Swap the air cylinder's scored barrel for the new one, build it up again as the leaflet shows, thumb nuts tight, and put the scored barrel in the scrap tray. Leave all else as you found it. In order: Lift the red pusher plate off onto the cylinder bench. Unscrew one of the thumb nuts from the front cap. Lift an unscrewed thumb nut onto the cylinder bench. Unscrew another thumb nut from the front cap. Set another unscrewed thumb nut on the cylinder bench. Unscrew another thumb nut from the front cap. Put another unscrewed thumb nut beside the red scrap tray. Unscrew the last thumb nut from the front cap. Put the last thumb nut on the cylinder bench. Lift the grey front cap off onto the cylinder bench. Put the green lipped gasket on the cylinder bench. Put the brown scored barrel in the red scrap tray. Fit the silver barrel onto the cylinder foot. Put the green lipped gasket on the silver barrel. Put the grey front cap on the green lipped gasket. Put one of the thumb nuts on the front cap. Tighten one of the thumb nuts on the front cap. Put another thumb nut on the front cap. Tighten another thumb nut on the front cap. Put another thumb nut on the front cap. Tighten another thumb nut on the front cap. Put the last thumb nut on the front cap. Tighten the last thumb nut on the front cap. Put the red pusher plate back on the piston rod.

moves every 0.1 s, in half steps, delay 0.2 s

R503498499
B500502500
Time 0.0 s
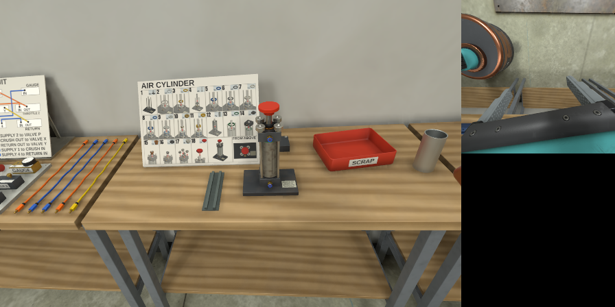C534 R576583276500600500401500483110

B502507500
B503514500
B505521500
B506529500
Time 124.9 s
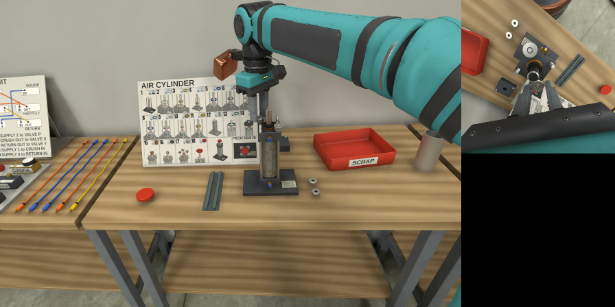C534 R512582411500600499414499449028

R505498499501634498497
R504498498501556498500
R499498497500466500490
R497498498500396500500
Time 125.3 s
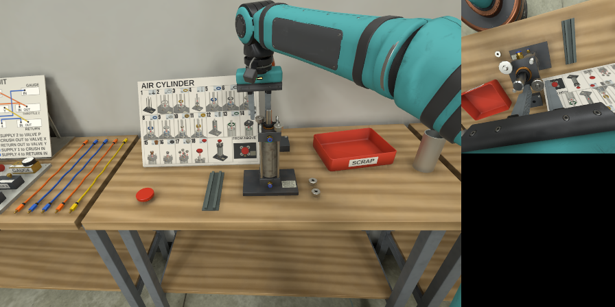C534 R513582411500600500402500518025

R498498496500364500500
R498498496500352500500
R498498496500350500494
R499498495500350500500
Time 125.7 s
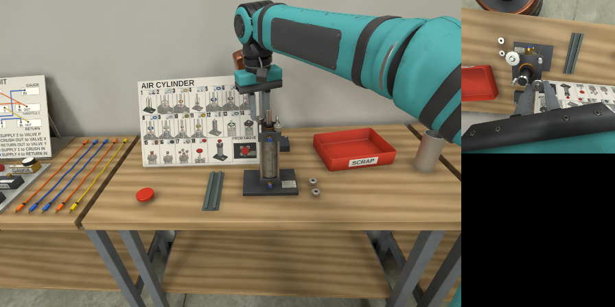C534 R512582411500600500410500456023

R499498495499352502500
R500498493499352502500
R501498494499366502490
R502498497500444500500
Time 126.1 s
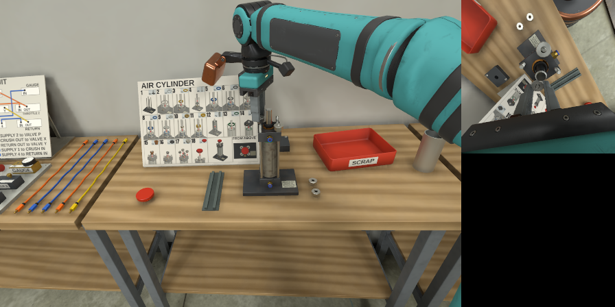C534 R512582410500600500473500404022

R503498499499532502510
R502498501499604502506
R503498502500636500500
R503498502500646500500
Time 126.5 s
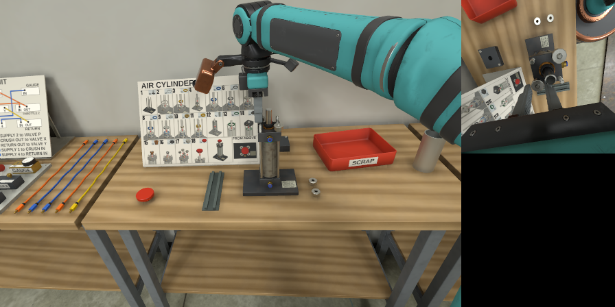C534 R512582410500600500480500402028

R503498502500648500500
R506498501500650500500
R506496501501650498500
R507496500501650498500
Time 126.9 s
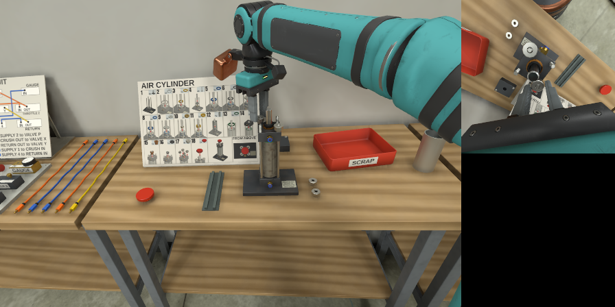C534 R512582411499600499414499448028

R505496499501634498497
R504498498500556500500
R499498497500466500493
R497498498500396500500
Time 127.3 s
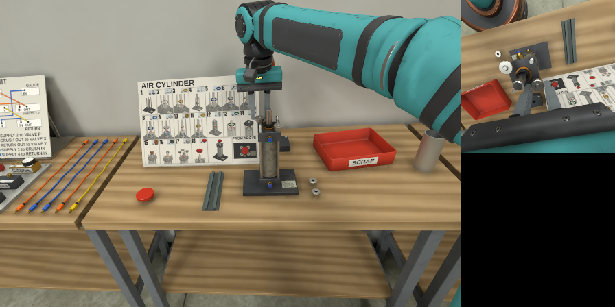C534 R513582411500600500402500518025

R497498498502364501500
R498498496502354501500
R498498496502350501494
R499498495500350500500
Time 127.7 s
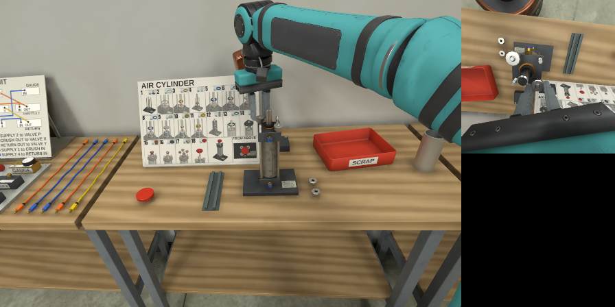C534 R512582411500600500410500456023

R499498495500350500500
R500498493500352500500
R501498494500366500490
R502498497500444500500
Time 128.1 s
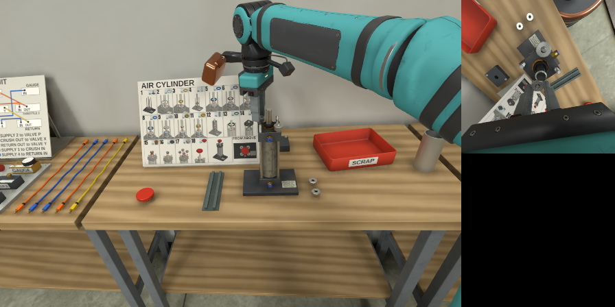C534 R512581410500600500473500404022

R503498499499534502510
R502498501499604502506
R503498502500636500500
R503498502500646500500
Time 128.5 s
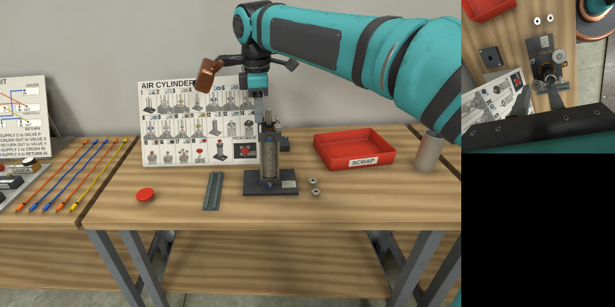C534 R512582410500600500479500402028

R505498503500648500500
R506498501500650500500
R506498501501650498500
R505498499501650498500
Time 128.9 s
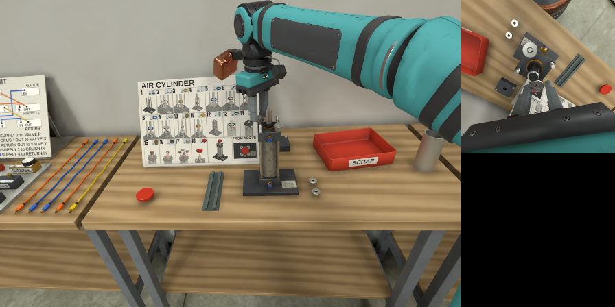C534 R512582411499600499414499448028

R505496499501634498497
R504496498500556500500
R499498497500466500492
R497498498500394500500
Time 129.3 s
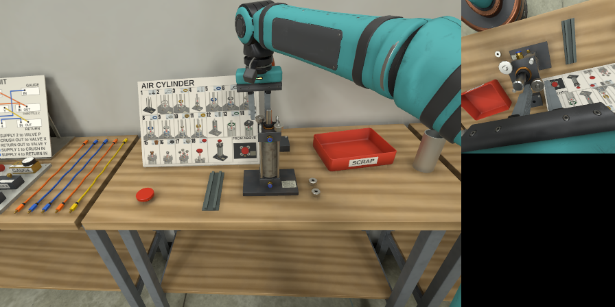C534 R513581411500600500402500518025

R498498496500362500500
R498498496500354500500
R498498496502352501494
R499498495502352501500
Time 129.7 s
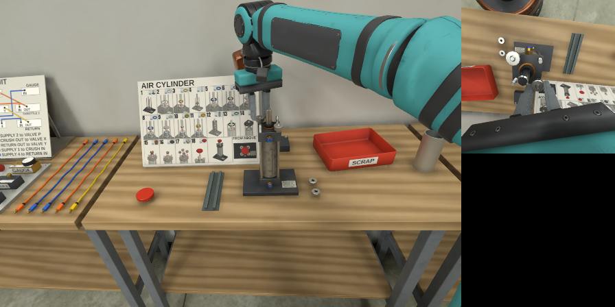C534 R512581411500600500411500455023

R499498495500358500500
R500498496500396500500
hold
R501498498499478502500
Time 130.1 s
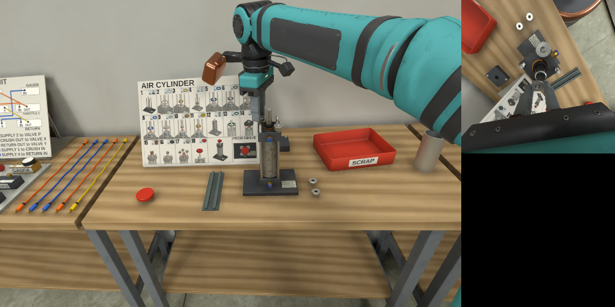C534 R512581410500600500467500405022

hold
hold
hold
R502498497500454500500
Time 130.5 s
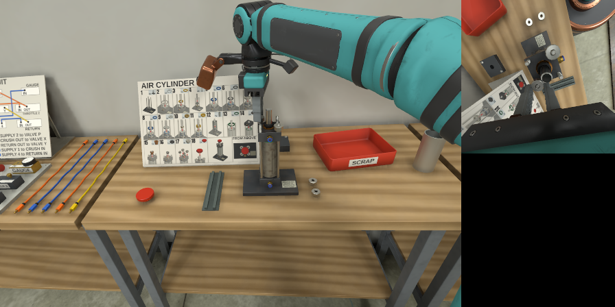C534 R512581410500600500477500403022

R502498497500422500490
R502498497500462500500
R503498499500538500510
R502498501500606500506
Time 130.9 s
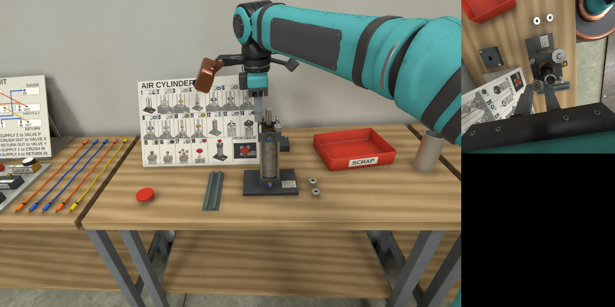C534 R512581410500600500503500400022

R503498502500636500500
R503498502500648500500
R505498503500650500500
R506498501500650500500
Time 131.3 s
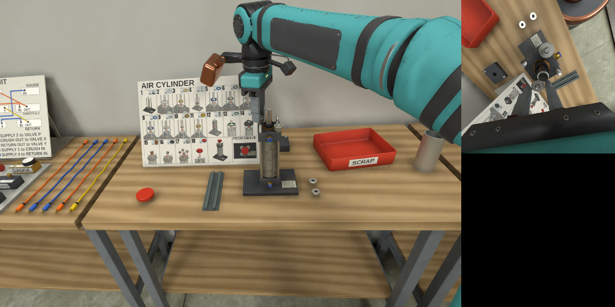C534 R512582410500600500443500418028

R504496500500648500500
R505496499501648498500
R505496499501634498497
R504498498501556498500
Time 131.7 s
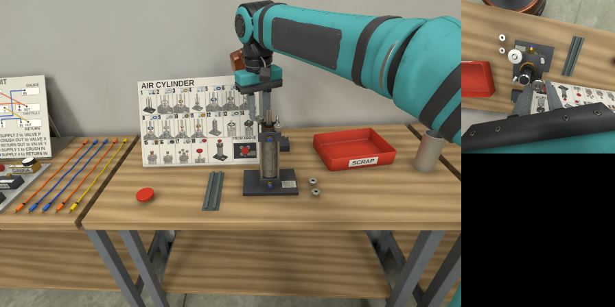C534 R512581411499600500401499488028

R501498498500466500493
R498498496500396500500
R497498498500364500500
R498498496500354500500
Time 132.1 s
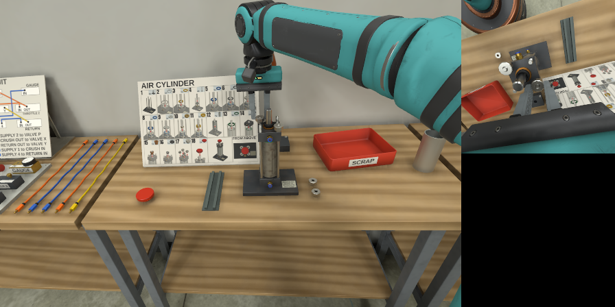C534 R513581411500600500400500494023

R498498496500350500494
R499498495500350500500
R499498495499350502500
R500498493499352502500
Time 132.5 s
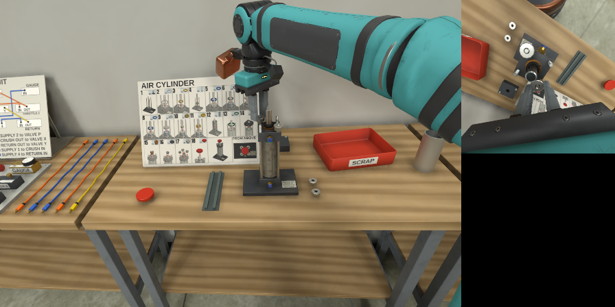C534 R512581410501600500437500423022

R501498494499366502490
R502498497499444502500
R503498499499534502510
R502498501500604500506
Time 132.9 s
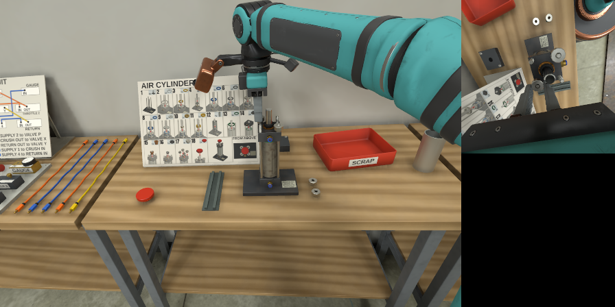C534 R512581410500600500503500400022

R503498502500636500500
R503498502500646500500
R503498502500650500500
R504498500500650500500
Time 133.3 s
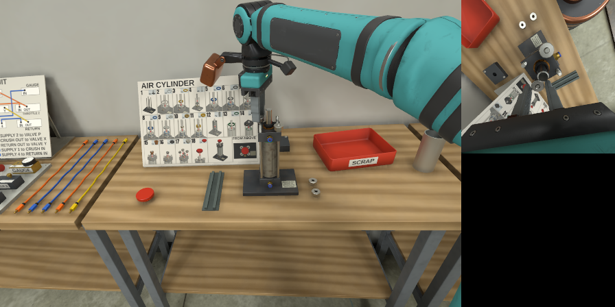C534 R512581410500600499443500418028

R504498500500650500500
R507498500501648498500
R507496500501634498497
R504496498501556498500
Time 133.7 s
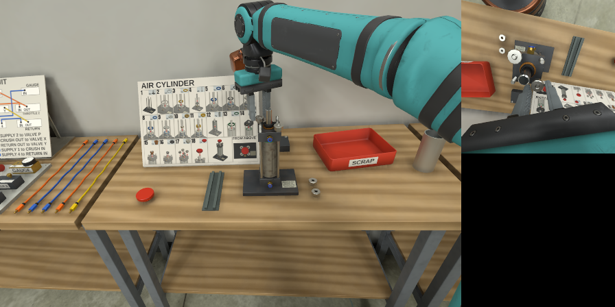C534 R512582411499600499401499488028

R499498497500466500492
R498498496500396500500
R497498498500364500500
R498498496502354501500
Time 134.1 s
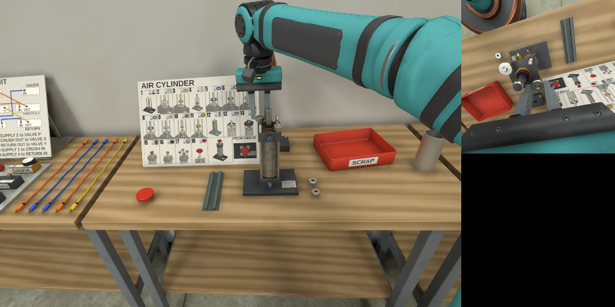C534 R513581411500600500400500494023

R498498496502350501494
R499498495502350501500
R499498495500350500500
R500498493499352502500
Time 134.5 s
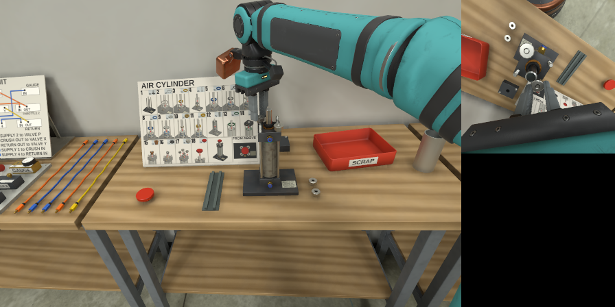C534 R512581410500600500436500423022

R501498494500366500490
R500498496499444502500
R501498498498532499510
R502498501497604501506
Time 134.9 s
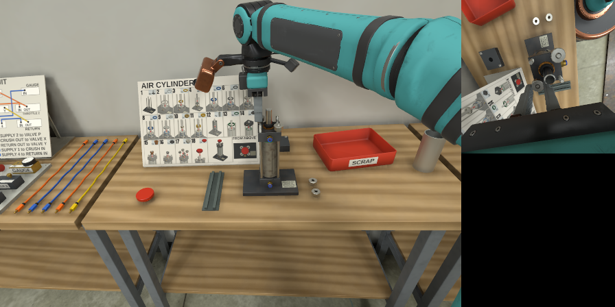C534 R512581410500600500502500400022

R502498504500636500500
R505498503500648500500
R505498503500650500500
R504498500500650500500
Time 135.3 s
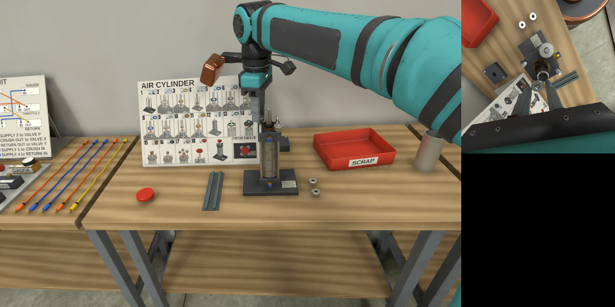C534 R512582410500600499443500418028

R504498500501648498500
R505496499501648498500
R505496499501634498497
R504498498500556500500
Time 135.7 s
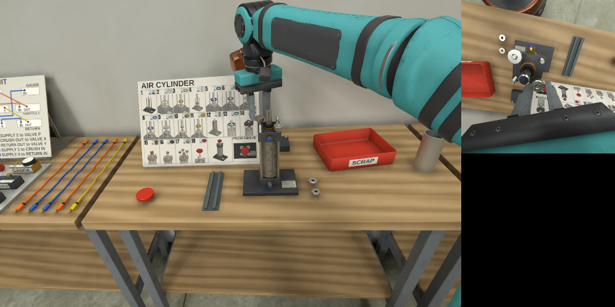C534 R512582411500600499401500488028

R501498498500466500493
R499498497500396500500
R497498498502364501500
R498498496502354501500
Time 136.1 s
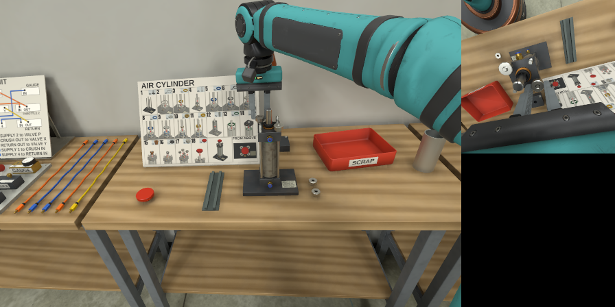C534 R513581411500600500400500494023

R498498496502350501494
R499498495500350500500
R499498495500350500500
R500498493500352500500
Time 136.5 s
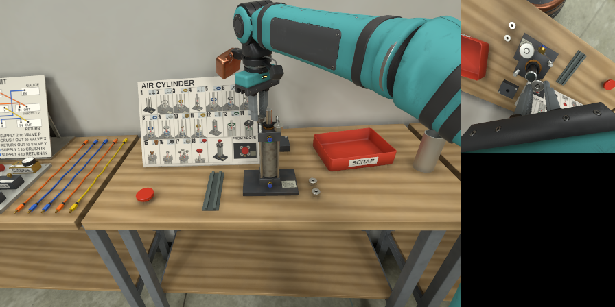C534 R512581410500600500436500423022

R501498494500366500490
R502498497499444502500
R503498499499534502510
R502498501500604500506
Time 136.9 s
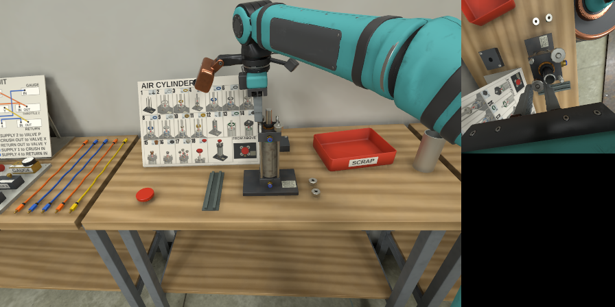C534 R512581410500600500503500400022

R503498502500636500500
R503498502500646500500
R503498502500650500500
R504498500500650500500
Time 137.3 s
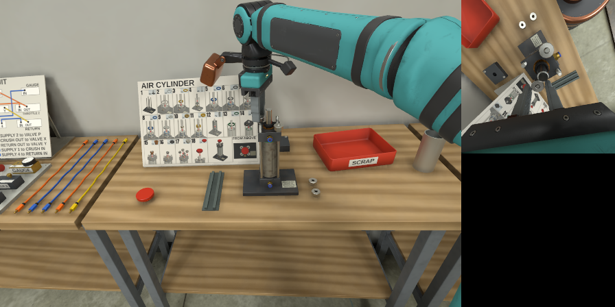C534 R512581410500600499443499418028

R506498501501650498500
R507498500501648498500
R505498499501634498497
R504498498500556500500
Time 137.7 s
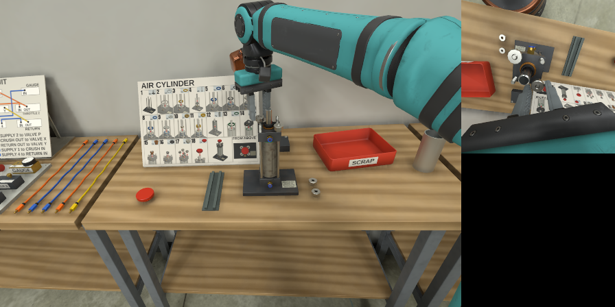C534 R513582411500600500401500488028

R499496497500466500493
R498496499500396500500
R497498498500364500500
R498498496502354501500
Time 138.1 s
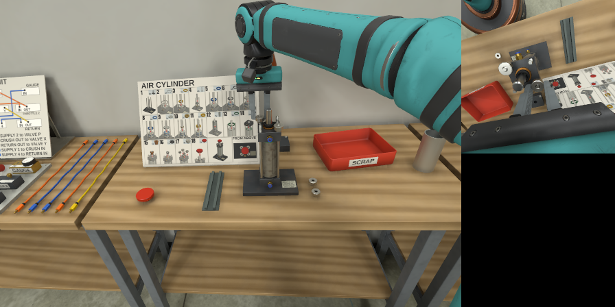C534 R513582411500600500400500494023

R498498496502350501494
R499498495502350501500
R499498495500358500500
R500498496500398500500
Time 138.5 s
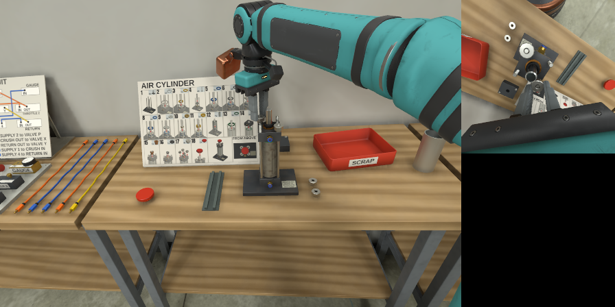C534 R512581410500600500436500423022

R500498496499442502500
hold
R501498498
hold
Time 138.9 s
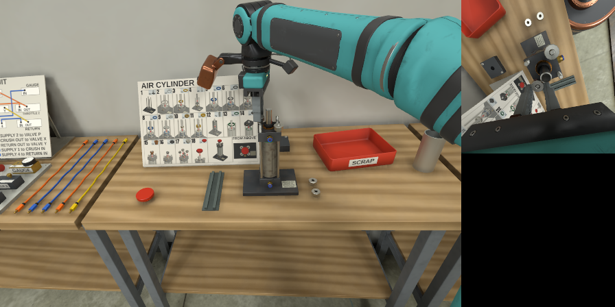C534 R512581410500600500476500403022

R501498498500500500500
R501498498500476500500
R502498497500430500500
R502498497500438500490
R501498498500502500500
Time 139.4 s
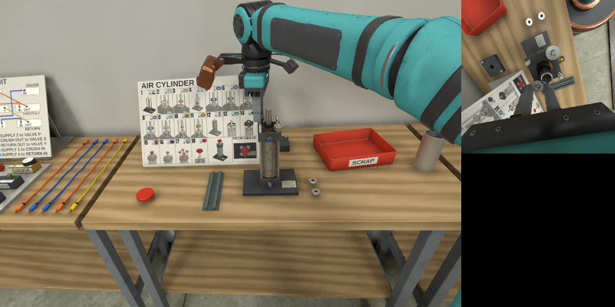C534 R512581410500600500483500402022

R502498501500578500510
R503498502500624500506
R503498502500642500500
R503498502500648500500
